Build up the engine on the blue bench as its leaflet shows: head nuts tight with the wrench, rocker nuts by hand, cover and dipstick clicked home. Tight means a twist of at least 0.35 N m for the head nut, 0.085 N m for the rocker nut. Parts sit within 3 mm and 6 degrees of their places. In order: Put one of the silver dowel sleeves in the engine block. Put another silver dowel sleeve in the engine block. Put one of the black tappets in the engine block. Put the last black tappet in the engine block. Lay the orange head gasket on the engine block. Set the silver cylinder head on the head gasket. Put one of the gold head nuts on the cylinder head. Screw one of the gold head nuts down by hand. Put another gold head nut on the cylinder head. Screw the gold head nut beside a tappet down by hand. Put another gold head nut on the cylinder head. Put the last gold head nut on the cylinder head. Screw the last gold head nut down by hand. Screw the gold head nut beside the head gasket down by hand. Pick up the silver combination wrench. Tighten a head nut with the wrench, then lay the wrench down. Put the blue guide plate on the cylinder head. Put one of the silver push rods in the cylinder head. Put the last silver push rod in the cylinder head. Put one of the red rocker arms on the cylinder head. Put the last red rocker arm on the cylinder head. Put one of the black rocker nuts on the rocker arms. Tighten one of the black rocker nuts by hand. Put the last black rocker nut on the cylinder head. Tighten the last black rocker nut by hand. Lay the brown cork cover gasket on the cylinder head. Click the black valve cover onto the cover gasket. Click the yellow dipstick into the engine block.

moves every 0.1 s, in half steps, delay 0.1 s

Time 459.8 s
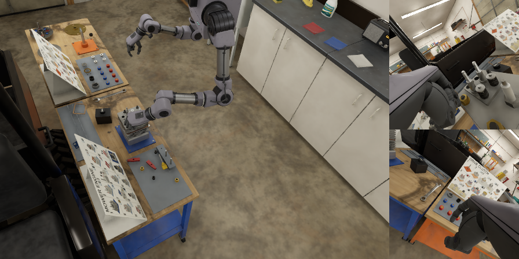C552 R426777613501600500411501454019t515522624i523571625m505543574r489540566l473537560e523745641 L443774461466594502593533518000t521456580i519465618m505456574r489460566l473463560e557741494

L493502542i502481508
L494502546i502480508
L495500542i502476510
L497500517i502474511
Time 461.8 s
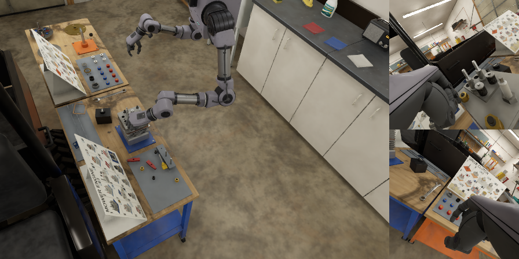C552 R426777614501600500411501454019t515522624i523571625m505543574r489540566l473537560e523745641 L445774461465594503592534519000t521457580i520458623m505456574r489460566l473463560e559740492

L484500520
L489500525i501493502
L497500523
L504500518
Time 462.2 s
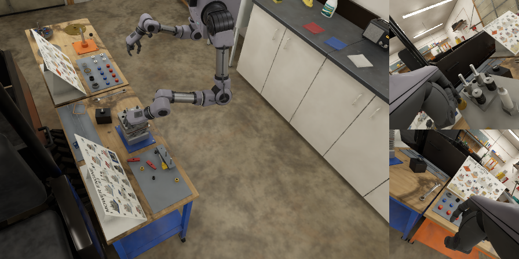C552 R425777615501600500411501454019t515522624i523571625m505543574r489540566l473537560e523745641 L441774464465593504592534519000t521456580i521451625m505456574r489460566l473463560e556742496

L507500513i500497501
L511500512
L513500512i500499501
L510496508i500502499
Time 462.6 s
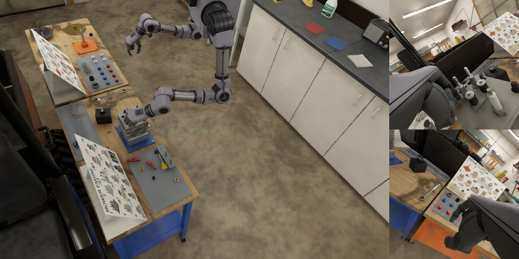C552 R425777615501600500411501454019t515522624i523571625m505543574r489540566l473537560e523745641 L443774467465594504592534519000t521456580i521449626m505456574r489460566l473463560e557742499

L505490503i500502499
L502482498i500502499
L502478489i500504499
L506482480
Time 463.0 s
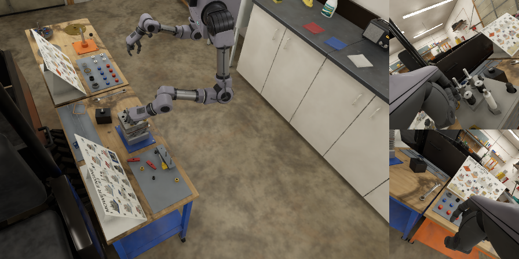C552 R425777615501600500411501454019t515522624i523571625m505543574r489540566l473537560e523745641 L444772468465594504592534519000t521456580i521451625m505456574r489460566l473463560e559742499

L510492471
L515504472i500499500
L515514476
L510520488
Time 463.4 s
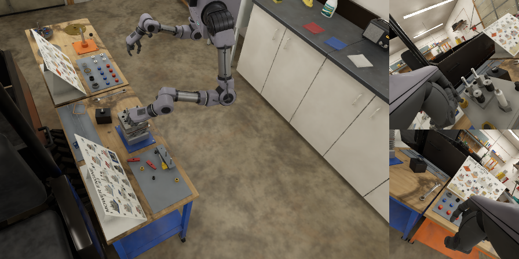C552 R425777615501600500411501454019t515522624i523571625m505543574r489540566l473537560e523745641 L446770463465594504592534519000t521456580i520454624m505456574r489460566l473463560e562739492

L501520496
L495514503i500498501
L491506504
L486502503i500498501
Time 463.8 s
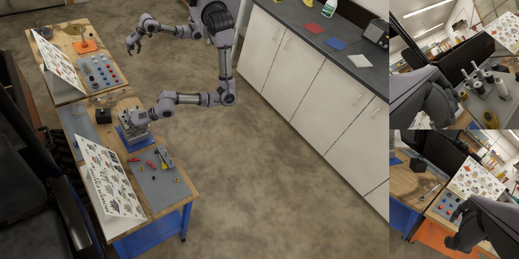C552 R425777615501600500411501454019t515522624i523571625m505543574r489540566l473537560e523745641 L447774461465594504592534519000t521456580i520456623m505456574r489460566l473463560e562739491

L482502502i500496501
L478500505
L482500510
L484500514
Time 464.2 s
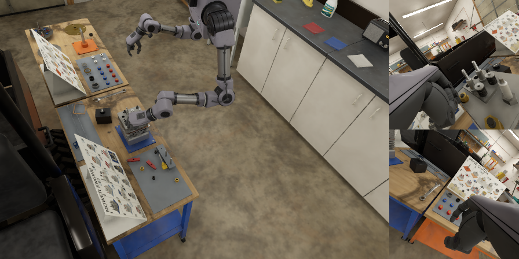C552 R426777614501600500411501454019t515522624i523571625m505543574r489540566l473537560e523745641 L444774461465594504592534519000t521456580i520458622m505456574r489460566l473463560e559740493

L484500520
L487500525i501492504
L492500530i501493503
L503500522
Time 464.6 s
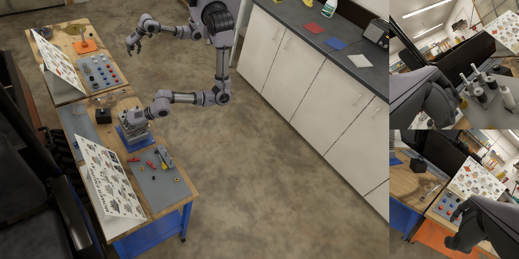C552 R425777614501600500411500454019t515522624i523571625m505543574r489540566l473537560e523745641 L441774463465594504592534519000t521456580i521451625m505456574r489460566l473463560e556742496

L507500513i500501500
L508500510i500501500
L512500510i500502499
L510496508i500503499
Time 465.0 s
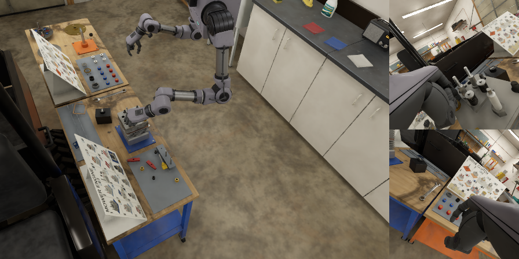C552 R425777615501600500411501454019t515522624i523571625m505543574r489540566l473537560e523745641 L442774467465594504592534519000t521456580i521450625m505456574r489460566l473463560e557742499

L506490507
L506482499
L502476489
L506482480
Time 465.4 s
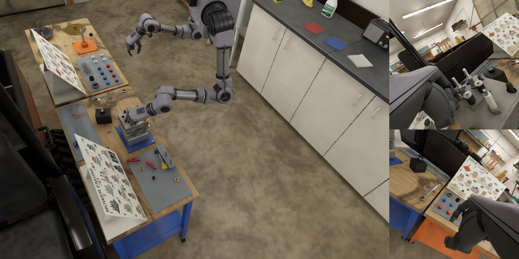C552 R425777615501600500411501454019t515522624i523571625m505543574r489540566l473537560e523745641 L444772468465594504592534519000t521456580i520453624m505456574r489460566l473463560e559742499

L510492471
L514504470
L513512477
L510512488
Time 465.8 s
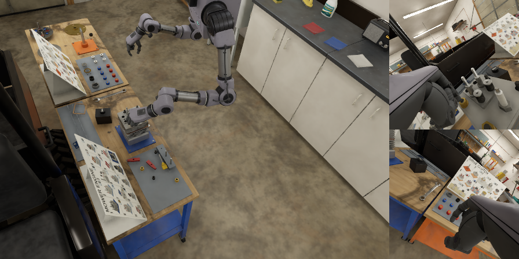C552 R425777614501600500411501454019t515522624i523571625m505543574r489540566l473537560e523745641 L446770463465594504592534519000t521456580i520453624m505456574r489460566l473463560e562739492

hold
hold
hold
L500510500
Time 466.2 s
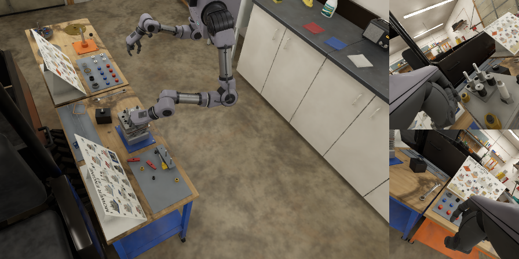C552 R425777615501600500411501454019t515522624i523571625m505543574r489540566l473537560e523745641 L447772461465594504592534519000t521456580i520453624m505456574r489460566l473463560e563738490

L498516502
L495514503
L491506504
L486502503i500497501
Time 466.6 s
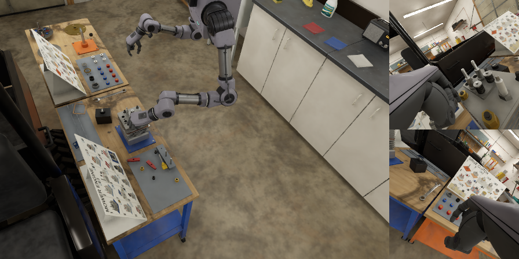C552 R426777614501600500411501454019t515522624i523571625m505543574r489540566l473537560e523745641 L447774461465594504592534519000t521456580i520456624m505456574r489460566l473463560e562739492

L482500504
L480500504i500495502
L479500509i500495502
L481500516i500494502
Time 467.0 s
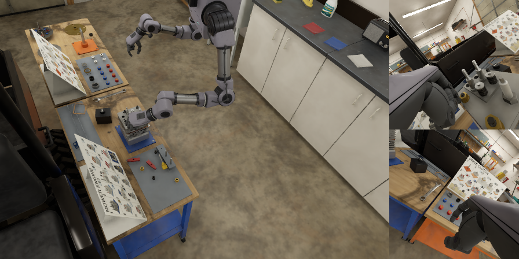C552 R426777614501600500411501454019t515522624i523571625m505543574r489540566l473537560e523745641 L444774461465594503592534519000t521456580i520458623m505456574r489460566l473463560e559740493

L484500520i501493503
L491500524i501494502
L497502523i500495502
L504502518i500497501
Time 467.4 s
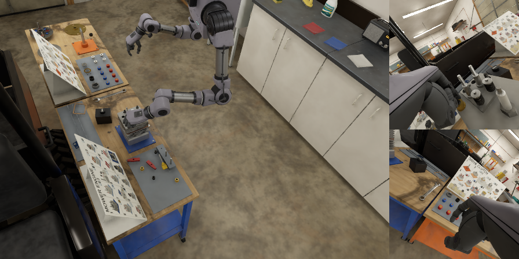C552 R425777615501600500411501454019t515522624i523571625m505543574r489540566l473537560e523745641 L441774464465593504592534519000t521456580i521451625m505456574r489460566l473463560e556742496

L507500513i500499500
L509500512i500503499
L510498510i500504499
L508494509i499507498
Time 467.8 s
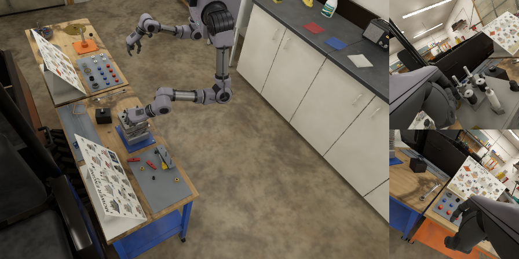C552 R425777614501600500411501454019t515522624i523571625m505543574r489540566l473537560e523745641 L443775467465594503592534519000t521456580i521448626m505456574r489460566l473463560e557742499

L506490509i500506498
L504482501
L502476489i500499500
L506482478
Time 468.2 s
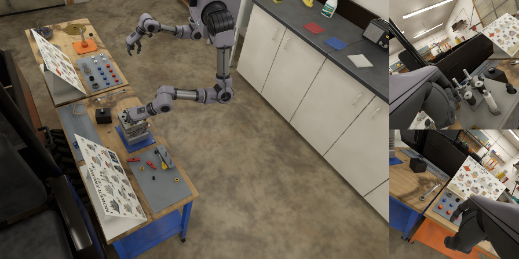C552 R425777615501600500411501454019t515522624i523571625m505543574r489540566l473537560e523745641 L444772468465594504592534519000t521456580i520454624m505456574r489460566l473463560e559742499

L510492471
L514504470
L513514475
L511522485
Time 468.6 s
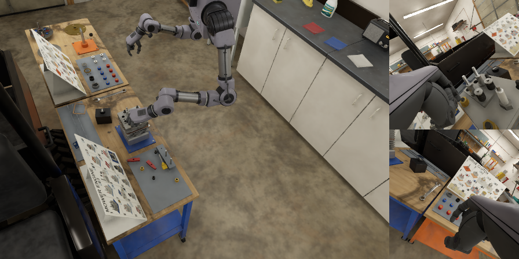C552 R425777614501600500411501454019t515522624i523571625m505543574r489540566l473537560e523745641 L446771462465594504592534519000t521456580i520453624m505456574r489460566l473463560e562739492

L507524492
L502516498
L500506500
hold
